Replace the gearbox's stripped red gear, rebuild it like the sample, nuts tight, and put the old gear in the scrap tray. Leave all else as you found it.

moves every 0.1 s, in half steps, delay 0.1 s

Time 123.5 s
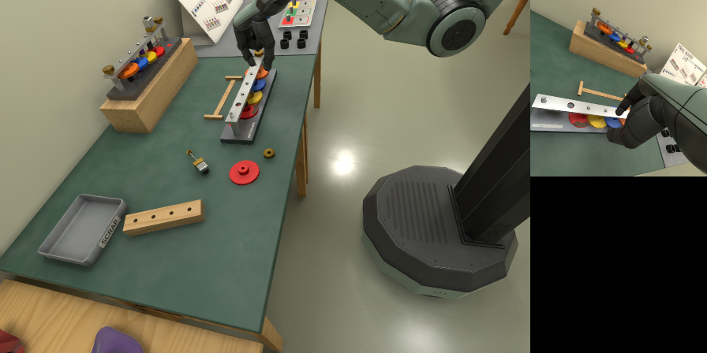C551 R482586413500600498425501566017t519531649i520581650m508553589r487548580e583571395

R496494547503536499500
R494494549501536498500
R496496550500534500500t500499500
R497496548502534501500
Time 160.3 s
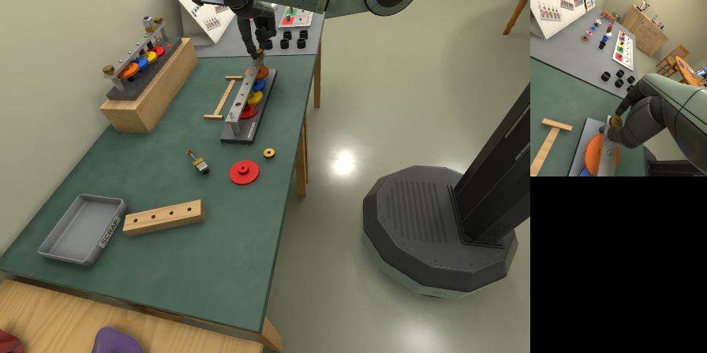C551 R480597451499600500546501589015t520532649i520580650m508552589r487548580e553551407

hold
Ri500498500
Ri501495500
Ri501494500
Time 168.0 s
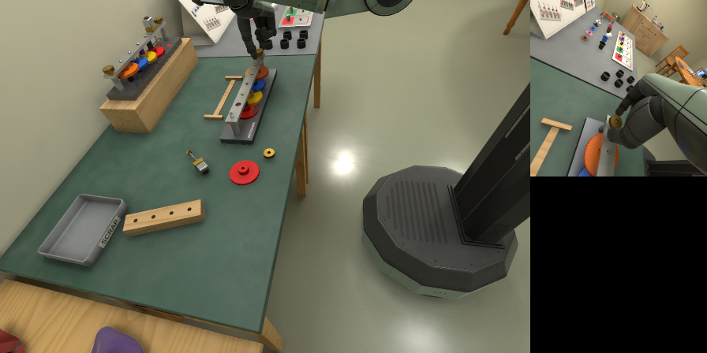C551 R480597451499600500546501589015t519532648i520580650m508552589r487548580e553551407

hold
hold
Rt500504500i500497500
R500500500
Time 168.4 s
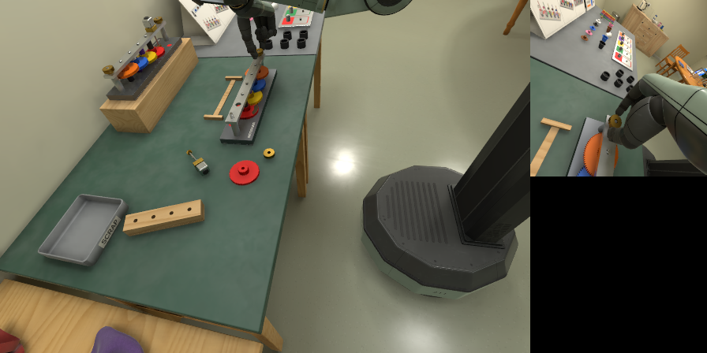C551 R480597451499600500546501589015t519532648i520580650m508552589r487548580e553551407

Rt500504500i500497500
Rt500499500i500501500
Rt500505499i500496499m500500499r500500499
Rt501511497i502490497m500500496r500500496
Rt501515496i502486496
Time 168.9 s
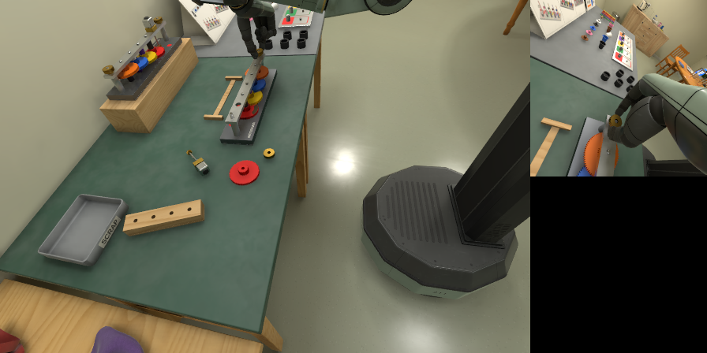C551 R480597451499600499546501589012t519534648i520578650m508552589r487548579e553551407

R500500500500496500500m500500496r500500496
R500500500500470500500m500500496r500500497
R500500500500440500500m500500496r500500497
R500500500500424500500m500500496r500501497
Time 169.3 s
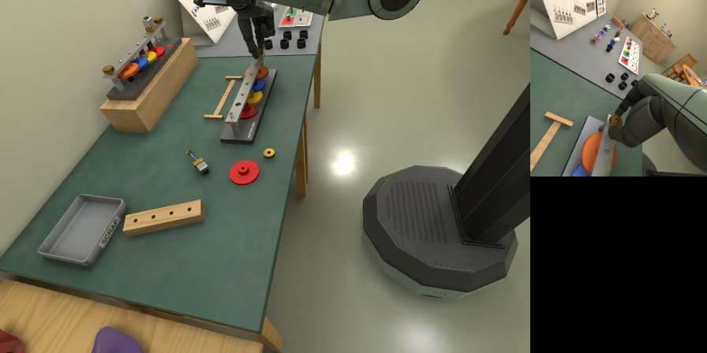C551 R480597451500600499531501595010t519536648i521577649m508552583r487548574e556553406

R500500500500420500500i502487497m500500496r500501497
R500500500500420500500
R500500500501424503500m500500496r500501497
R502500501501426503500
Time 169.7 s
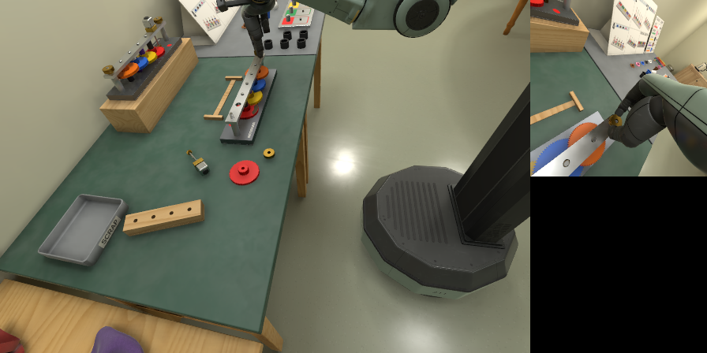C551 R480597451501600499471501596010t520536648i521577650m508552579r487549571e570564406

R502500501499428502500
R500500500497430501500m500502499r500501498
R500500500499430502500
R500500500499432502500
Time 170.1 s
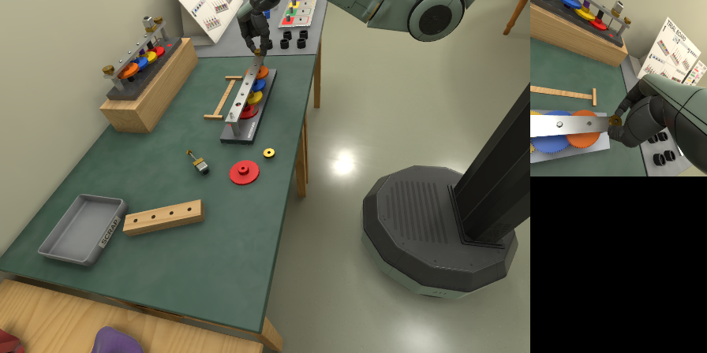C551 R480597452501600499424501565010t520536648i521577650m509553576r487551568e580569408

R500500500497432501500
R500500500498432499500
R500500500498432499500
R500502500497430501500
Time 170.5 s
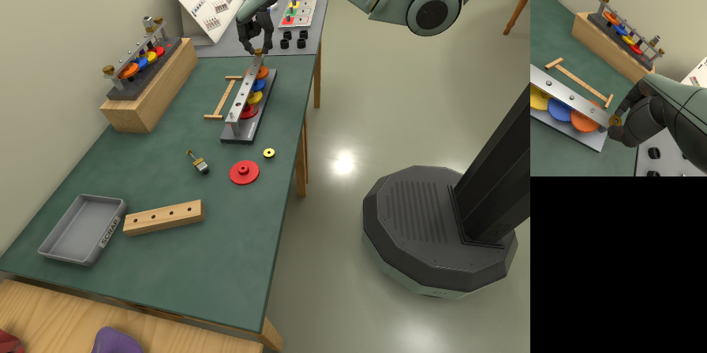C551 R480597452501600500402501518011t520536648i521577650m509554576r487551567e582569414

R500502500497428501500
R500502500498426499500
R500502500498424499500
R502500501498422499500
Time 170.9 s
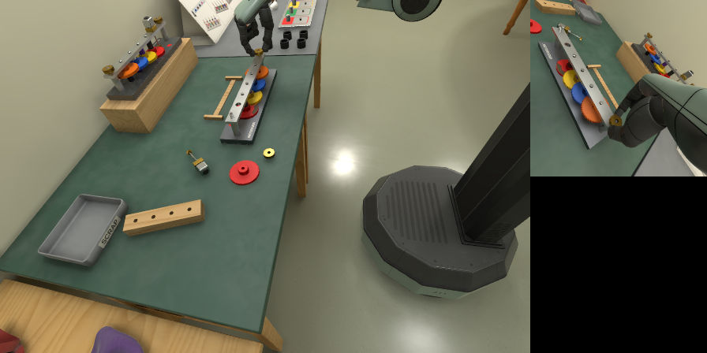C551 R479597452501600500407501463011t520536648i521577650m509554576r487551567e577564423

R502500501500424500500
R502502501500426500500
R500502500498426499500
R501500498498434499500
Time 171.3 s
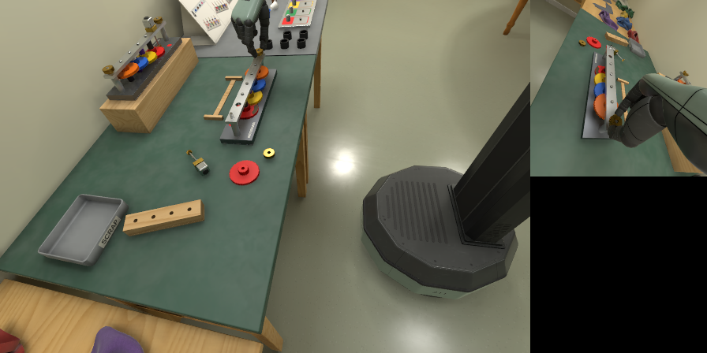C551 R479597452501600501444501417010t520536648i521577650m509554576r487551567e565553432

R501500498498444499500
R501500498501448498500
R500500500501450498500
R500500500500466500500
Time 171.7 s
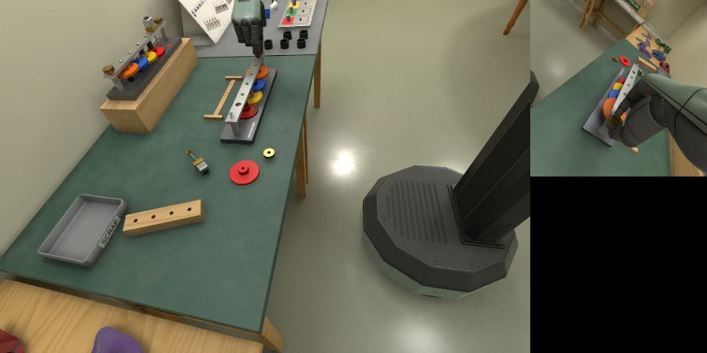C551 R479597452501600500485501401010t520536648i521577650m509554576r487551567e554539437

R501500498500486500500
hold
hold
Rt500509498i501492498
Rt500502500i500498500
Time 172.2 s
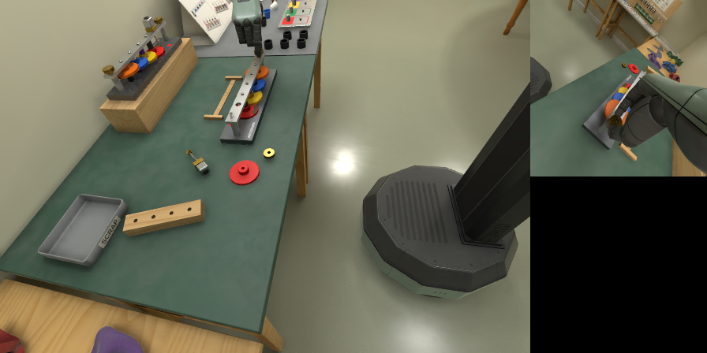C551 R479597451501600500496500400010t520536648i521576650m509554576r487551567e549532439

Rt500499500i500501500
R500502500
R500502500i500501500
Rt501500500
R500500500500508500500
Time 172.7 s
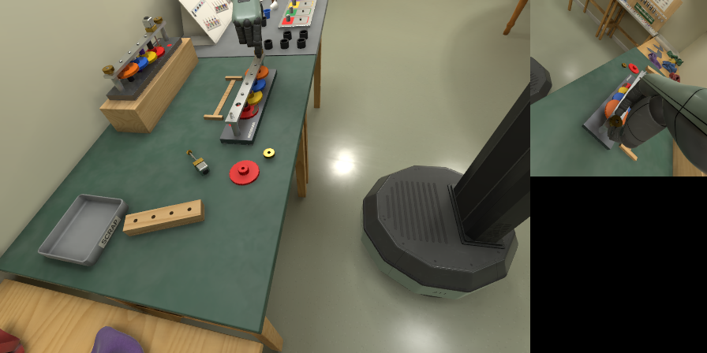C551 R479597451501600500496500400013t519534648i521578650m509554576r487551567e549532439

R500500500500528500500
R502500501500544500500
R502500501500552500500t500501499
R500498500500556500500
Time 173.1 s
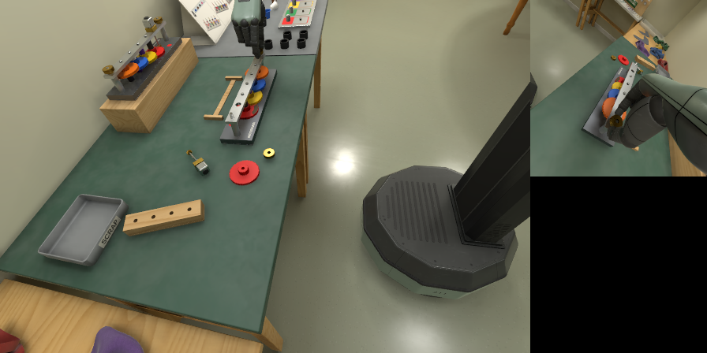C551 R479597452501600500472501404014t520533648i521579650m509554576r487551567e554540437

R499500502500564500500
R499502502502570501500i500499499
R500500500502574501500
R500500500502576501500
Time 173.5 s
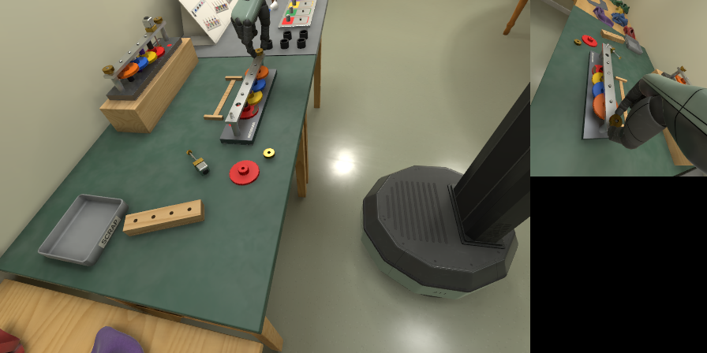C551 R479597452502600500429501430014t520534648i520579650m509554576r487551567e566554432

R500500500500578500500t500498501i499500500m499498514r500497512
R501502498500576500500t500504500i501495499m499498512r500497511
R501502498502574501500t501510498i502489498m500499505r500499505
R500500500502572501500t501513497i502487497m500500496r500500497
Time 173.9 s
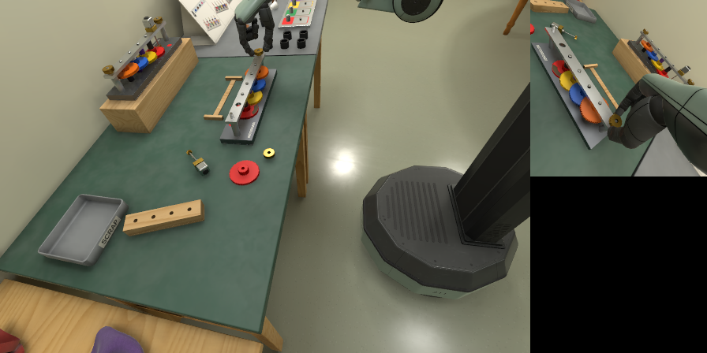C551 R480597452502600499402501482011t520535648i521578649m508552587r487548577e577564422

R500500500502570501500t501509498i501490498m500500496
R500500500503570499500t501506499i501493499m500500496r500500497
R500500500503568499500t500504499i500496499m500500496r500501497
R500500500503568499500t500502499i500497499r500501497
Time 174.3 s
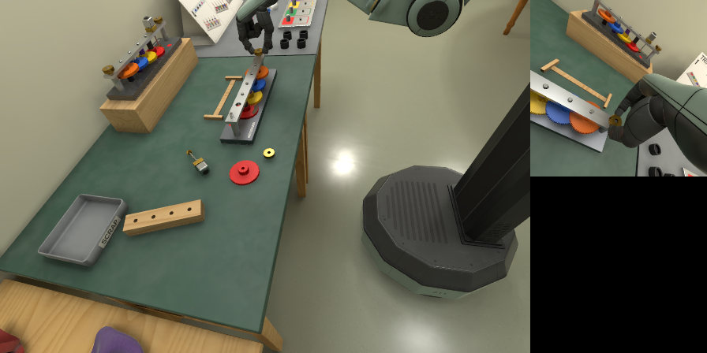C551 R480597452501600499407501536010t520535648i521577650m508552581r487548573e583569414

R500500500501568498500t500501500i499498500m500501498r500501498
R500502500501568498500i500499500m500501501r500501501
R500500500501570498500t501500500m500501503r500500502
R499500497501572498500i500499499m500500504r500500503
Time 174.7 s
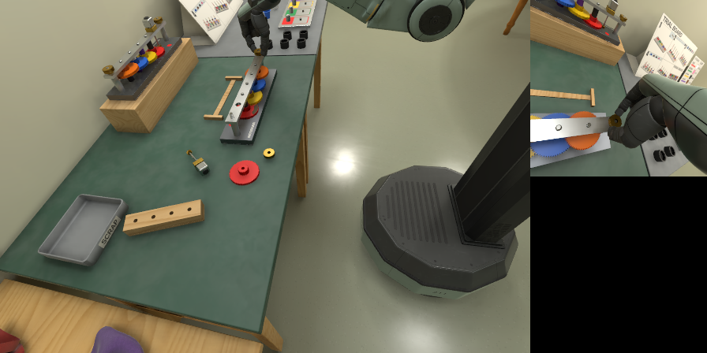C551 R480597452500600499438501578013t519534648i521578650m508553579r487550571e580569408

R498500499501574498500t501500500m500500504r500499503
R498500499501576498500t500501500i500499500m500500504r500499503
R498502499501578498500m500500503r500500503
R498502499501578498500m500500502r500500502
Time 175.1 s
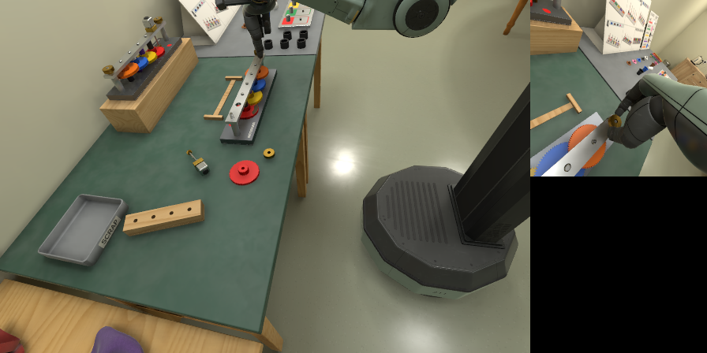C551 R480597451499600499491501600013t520533648i521578650m508553584r487549575e570564406

R498500499499578497500t500501500m500500502r500500502
R500500500499572497500
R500498500499542497500
hold
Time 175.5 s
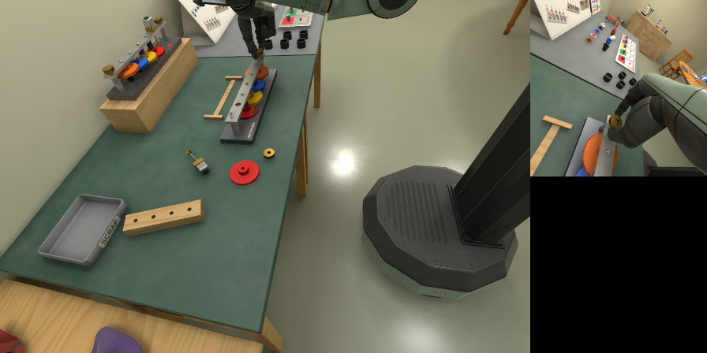C551 R480597451499600500545500589013t519533649i521578650m508552587r487549577e555553407

hold
R500498500
hold
Rt501503499i500498499
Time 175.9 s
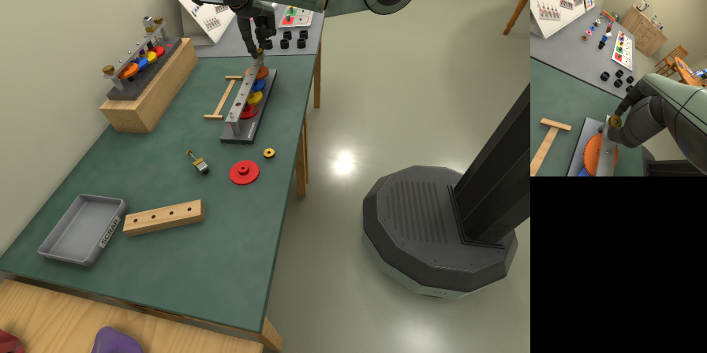C551 R480597451500600500546500589013t519533649i521578650m508553587r487549577e553551407

Rt501507499i501494499m500500498r500500498
R500500500500494500500m500500496r500500497
R500500500500464500500t501507499r500500497
R500500500500436500500t501508498i501494498m500500496r500500497
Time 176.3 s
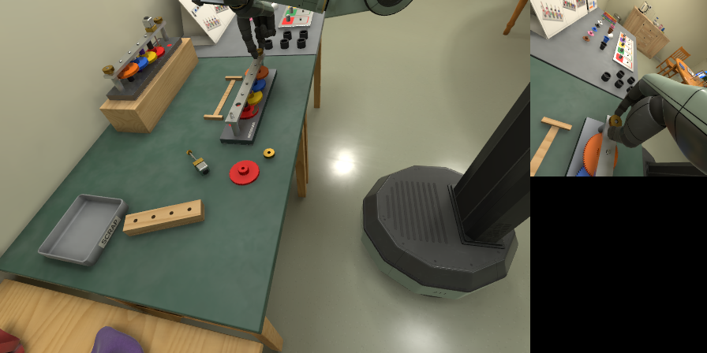C551 R480597451500600500541500591011t520534649i521577650m508553584r487549575e553551407

R502500501499426502500t501509498i501492498m500500496r500501497
R502500501499422502500t500510498i501491498r500501497
R502500501500420500500t499512497i501489497m500500496r500501497
R502500501500424500500t500513496i502487496r500501497
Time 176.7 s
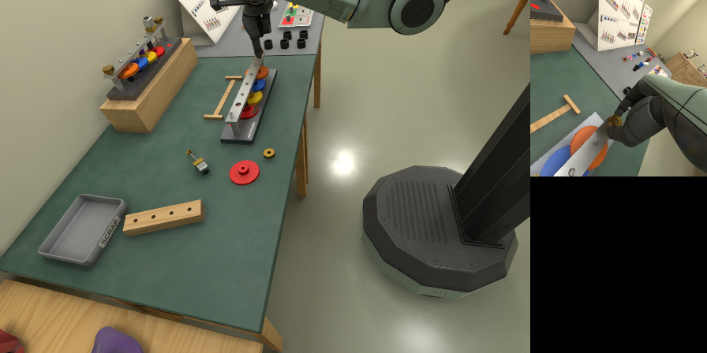C551 R480597451501600499484501599010t521535649i521576650m508553580r487550571e567562406

R500500500499426502500t499515496i502486496m500501497r500501497
R502500501498426503500
R502500501499428502500i502486496r500501499
R500500500499432502500
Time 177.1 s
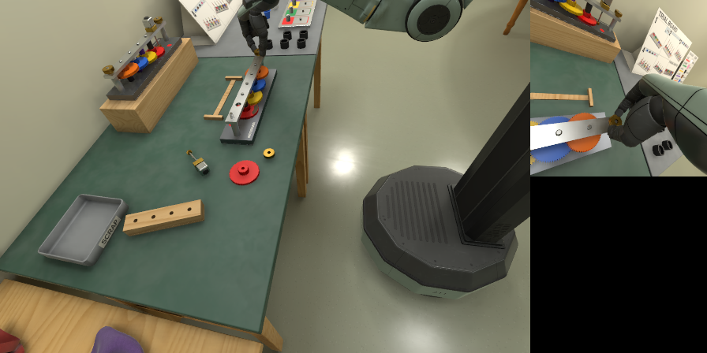C551 R480597452501600499433501574010t521536648i521576650m508554576r487551568e579569408

R500502500499432502500
R502500501499432502500
R501500503497432501500
R499502502497430501500
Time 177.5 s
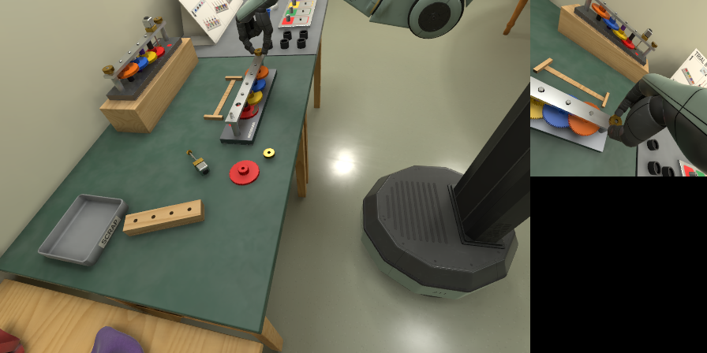C551 R480597452501600501405501530010t520536648i521576650m508554576r487551568e583570412

R500500500497430501500
R502500501497428501500
R499502502497426498500
R500500500497424498500
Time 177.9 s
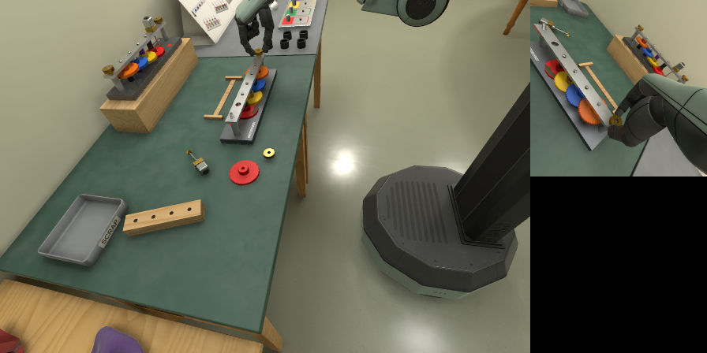C551 R479597452501600501403501476010t520536649i521576650m508554576r487551568e579566420

R502500501497422501500
R501500503498422499500
R501500503497424498500
R501500503497426498500
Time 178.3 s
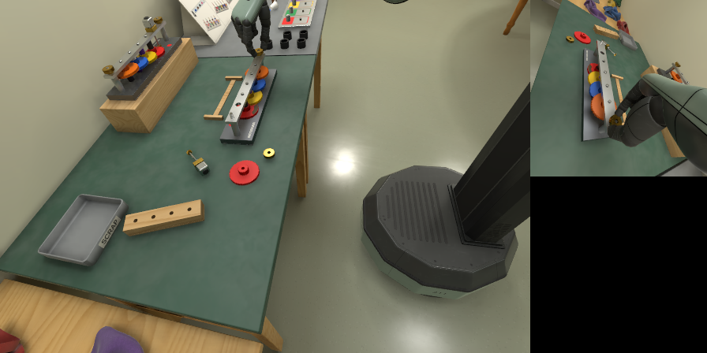C551 R479597452501600501433501425010t520536649i521576650m508554576r487551568e568556430

R501498503498434499500
R500498500498444499500
R500500500499448497500
R499500502501450498500
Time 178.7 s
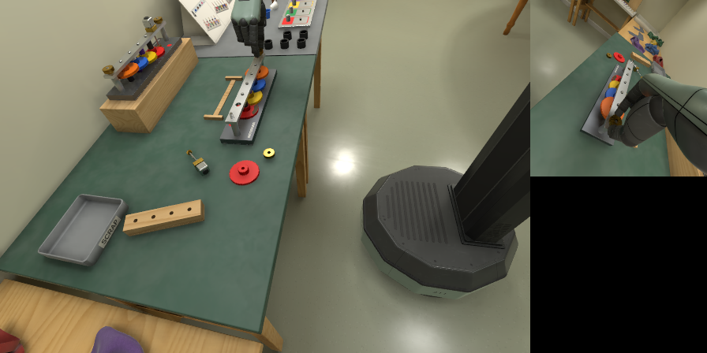C551 R479597452500600500476500403010t520536648i521576650m508554576r487551568e556542437

R500500500501466498500
hold
hold
hold
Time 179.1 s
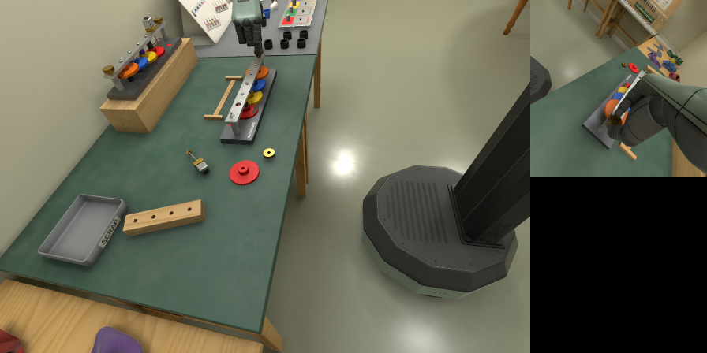C551 R479597452501600501496501400010t520536648i521576650m508554576r487551568e549532439

R499498502
hold
R502496501
R502494501
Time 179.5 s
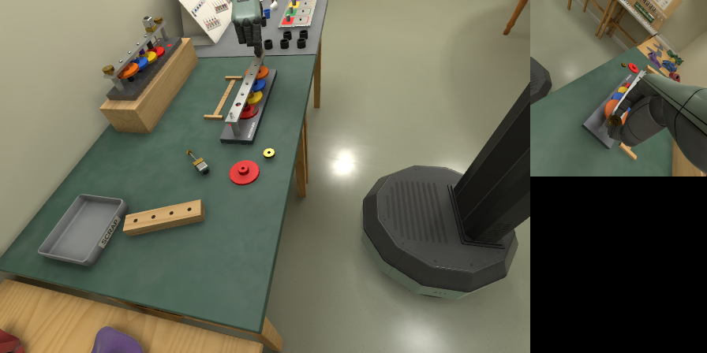C551 R479597452501600501495501400010t520536648i521576650m508554576r487551568e549532439

R500500500
hold
hold
hold
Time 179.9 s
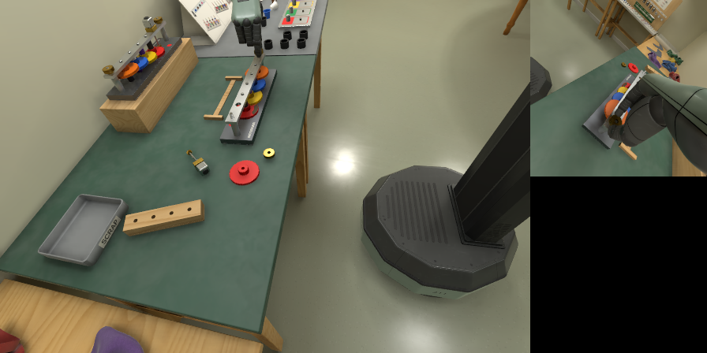C551 R479597452501600501495501400010t520536648i521576650m508554576r487551568e549532439

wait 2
Rt499512496i502487496
Rt500505499i501495499
Rt500499500i500501500
hold
R502500501t500499500
Ri500501500
Rt500498500i500501500
Ri500501500
hold
R500500500500518500500
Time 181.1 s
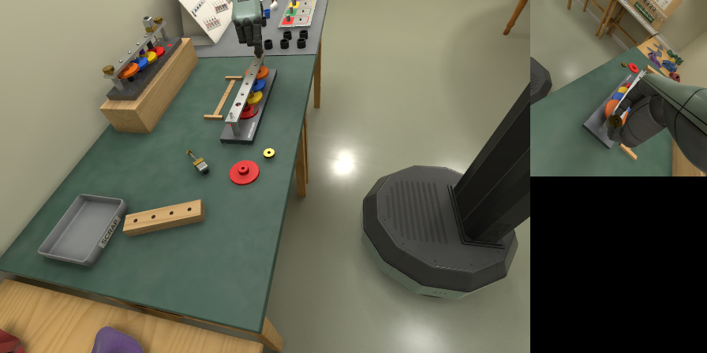C551 R479597452501600501495501400015t520533649i521580650m508554576r487551568e549532439

R500500500500540500500
R501500498499552502500m500499503r500499502
R501498498499556502500
R500500500500562500500
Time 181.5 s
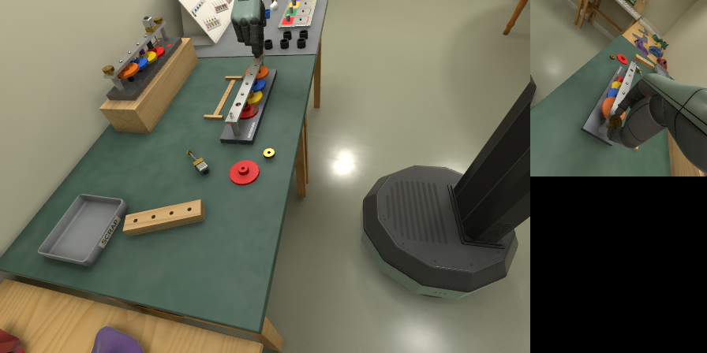C551 R479597452501600501470501405015t520533649i521580650m508553577r487551568e556542437

R500502500500570500500r500500501
R500502500500574500500
R500500500500576500500m500500502r500499502
R501500498502576501500r500499503
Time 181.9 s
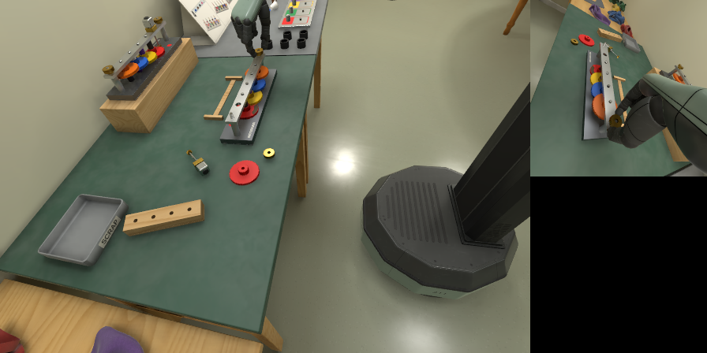C551 R479597452502600500426501433015t520533649i521580650m508553579r487551570e568556430

R501502498502576501500m500500503
R501502498502574501500
R498500499502572501500
R498500499502572501500
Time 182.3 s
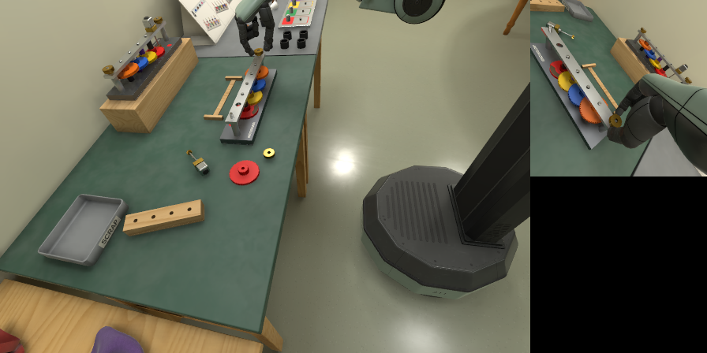C551 R480597452501600499401501485015t520533649i521580650m508552582r487550573e579566420

R501500498503570499500
R501502498503568499500m500500503r500499503
R498502499503568499500r500499504
R498502499501568498500
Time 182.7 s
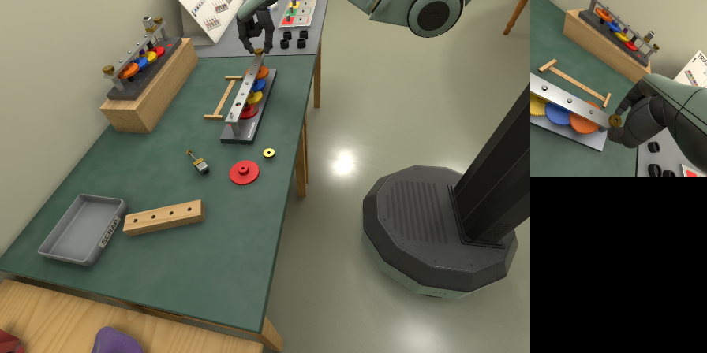C551 R480597452500600499408501539015t520533649i521580650m508552583r487549574e583570412

R498502499501568498500m499500503r500500502
R498502499501568498500
R498500499501570498500r500500501
R498500499502574497500m500500502r500500502
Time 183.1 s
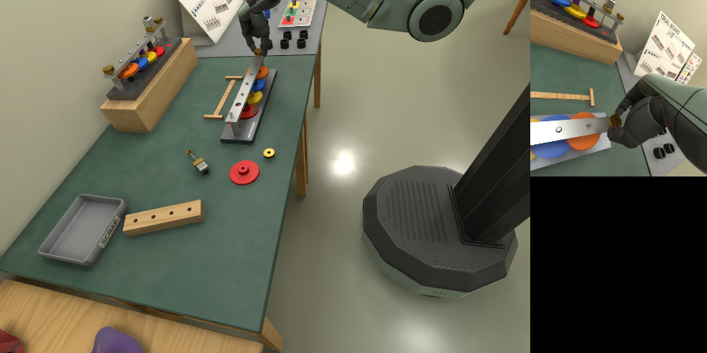C551 R480597452499600498440501580015t520533649i521580650m508552587r487549577e579569408

R498500499502578497500m500500502
R498500499502580497500
R499500497502580497500
R501500498499580497500
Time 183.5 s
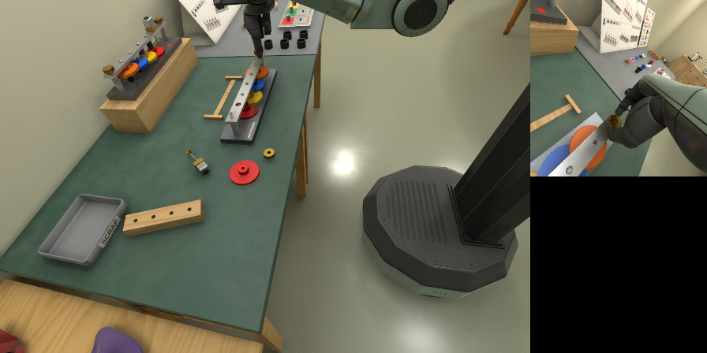C551 R480597451499600499495501600015t520533649i521580650m508552589r487549579e567562405

R500498500499576497500m500500501r500500501
R500498500501548496500
R500498500499516497500
hold
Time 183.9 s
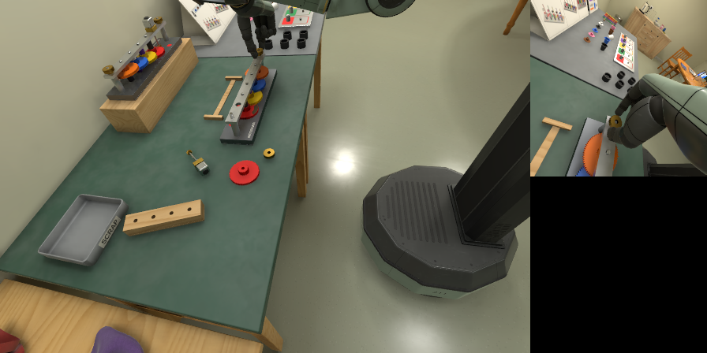C551 R480597451499600500545500589015t520532649i521580650m508552589r487549580e554551407

hold
hold
Rt500501500i500498500
Rt500505500i500494500
